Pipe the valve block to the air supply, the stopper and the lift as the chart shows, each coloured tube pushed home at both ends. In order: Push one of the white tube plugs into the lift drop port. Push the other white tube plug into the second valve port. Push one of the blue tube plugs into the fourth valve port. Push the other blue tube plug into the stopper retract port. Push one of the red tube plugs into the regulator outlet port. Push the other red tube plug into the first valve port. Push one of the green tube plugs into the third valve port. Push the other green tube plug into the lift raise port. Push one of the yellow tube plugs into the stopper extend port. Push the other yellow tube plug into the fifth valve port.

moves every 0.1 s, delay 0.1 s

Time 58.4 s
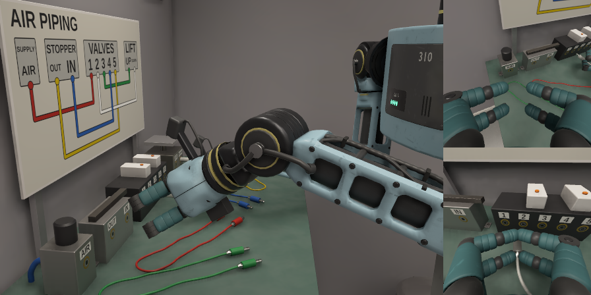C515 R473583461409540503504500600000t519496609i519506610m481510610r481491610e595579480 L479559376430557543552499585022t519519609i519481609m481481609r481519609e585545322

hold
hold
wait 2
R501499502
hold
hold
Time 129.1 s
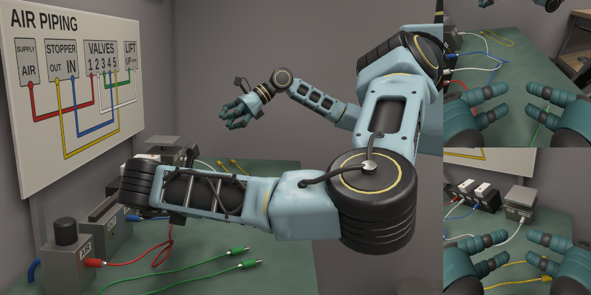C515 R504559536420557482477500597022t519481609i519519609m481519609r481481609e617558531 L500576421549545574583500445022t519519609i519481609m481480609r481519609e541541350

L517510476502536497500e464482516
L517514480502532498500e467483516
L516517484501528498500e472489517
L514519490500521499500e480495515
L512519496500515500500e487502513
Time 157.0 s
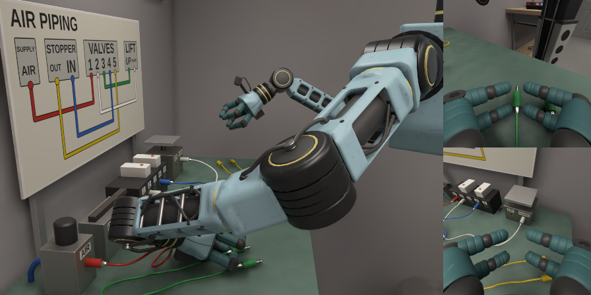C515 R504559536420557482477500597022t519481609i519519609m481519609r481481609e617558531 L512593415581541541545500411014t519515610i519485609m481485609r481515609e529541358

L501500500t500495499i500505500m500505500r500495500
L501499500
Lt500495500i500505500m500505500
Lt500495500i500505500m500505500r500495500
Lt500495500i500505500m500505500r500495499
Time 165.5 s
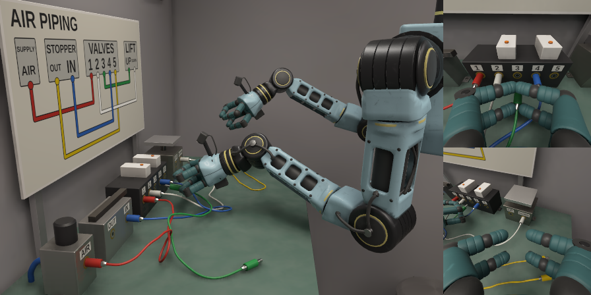C515 R504559536420557482477500597022t519481609i519519609m481519609r481481609e617558531 L475583472410541514516500599000t519504610i519494610m481491611r481510610e577579411

L493500500500495500500t500487487i500520479m500521479r500480481
L491500500500494500500m500521478
L490500500500494500500t500487488i500520479
L491500500
L492499500
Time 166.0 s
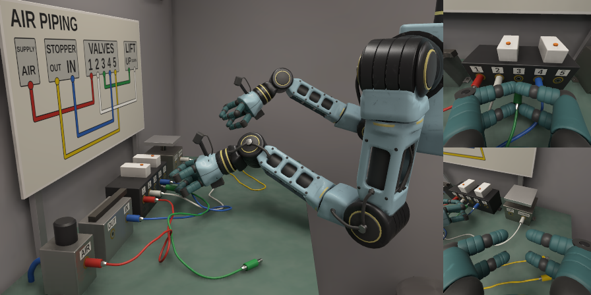C515 R504559536420557482477500597022t519481609i519519609m481519609r481481609e617558531 L471583472409541508509500600000t519503609i519494610m481491611r481510610e575579415

L493499501
L494499501
L494499501
L494500500
L494499500
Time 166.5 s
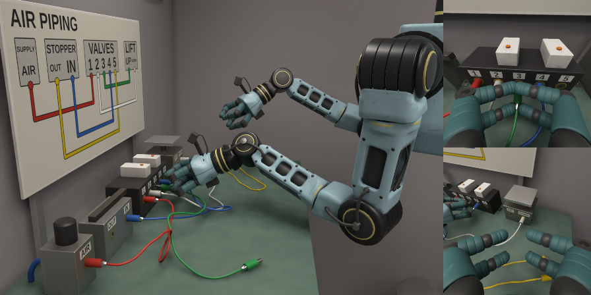C515 R504559536420557482477500597022t519481609i519519609m481519609r481481609e617558531 L469583473409541508508500600000t519503609i519494610m481491611r481510610e573578417

L494498500
L493498500
L492498500
L491499500
L491500501
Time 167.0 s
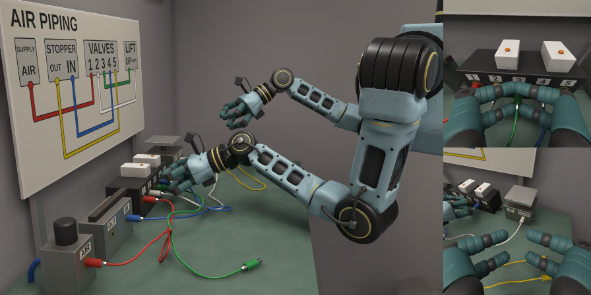C515 R505559536420557482477500597022t519481609i519519609m481519609r481481609e617558531 L467583473409541508508500600000t519503609i519494610m481491611r481510610e571578418

L490500501
L488501501r500480481
L488502500
hold
L497500499
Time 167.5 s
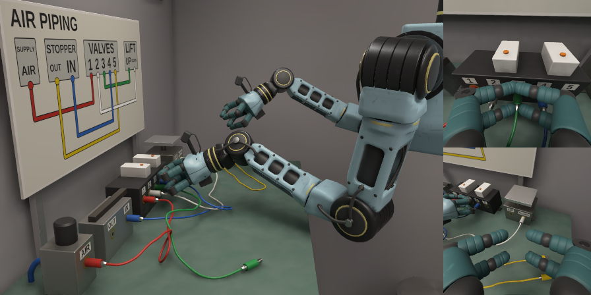C515 R505559536420557482477500597022t519481609i519519609m481519609r481481609e617558531 L465583473409541508508500600000t519503609i519494610m481491610r481510609e569578419

L501499499
L503499499
L504499498
L504499498
Lm500521479
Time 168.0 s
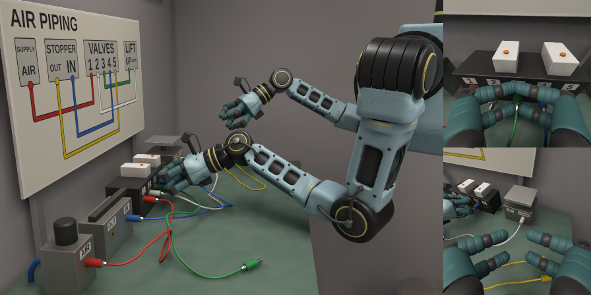C515 R504559536420557482477500597022t519481609i519519609m481519609r481481609e617558531 L465583473409541508508500600000t519503609i519494610m481491611r481510609e570578418

hold
hold
R510496504 L501499499t500490490i500518482m500519481r500482483
R519494511 L499499500t500500496i500507491m500509490r500491491
R531491519 Lt500511500i500492498m500495497r500504498
R539489526 Lt500512500i500487499m500490498r500509499
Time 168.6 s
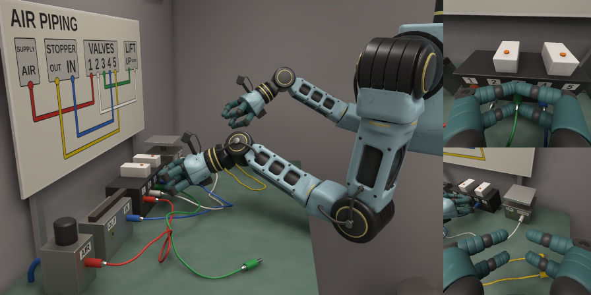C515 R508558539420557482478500597022t519481609i519519609m481519609r481481609e620559532 L465583473409541508508500600000t519507607i519494608m481491610r481510609e570578418

R546489531 Lt500512502i500487501m500489499r500510500
R551489535 L502498499r500509501
R554490537 L511491499500503500500r500506501e503502493
R555492537 L521483496500507500500r500504501e509504484
R554495535 L528476489500515499500t500501500r500501500e511506467
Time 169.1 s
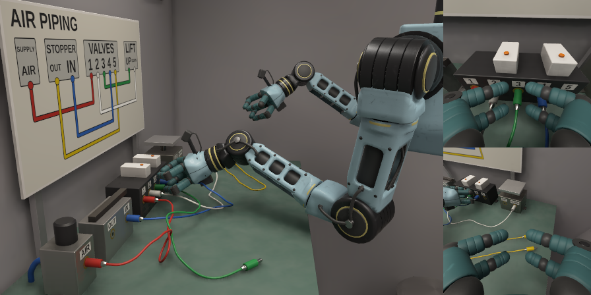C515 R527554552420557482478500598022t519481609i519519609m481519609r481481609e634560538 L467581473409541510511500599021t519518609i519481609m481480609r481521609e571579417

R551497533 L531474481500523498500m500501500r500498500e509506450
R545499529 L530478472500530498500e502503430
R538501525 L528483466499535497500e493496413
R531502520 L525489462498538497500e485484400
R524501516 L524492460497539496500e479469392
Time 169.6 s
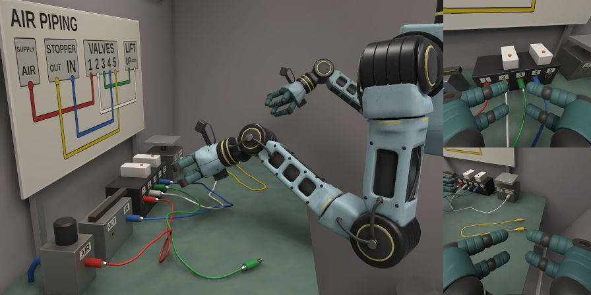C515 R544554563420557482477500597022t519481609i519519609m481519609r481481609e646560540 L478574464420544540545500589022t519519609i519481609m481481609r481519609e572579391

R516500510 L523495459497539496500e476453390
L523496458497540496500e475436393
R504500501500501500500 L523497458497540497500e476421401
L523497458497540497500e480415418
L522497458498539498500e492432444
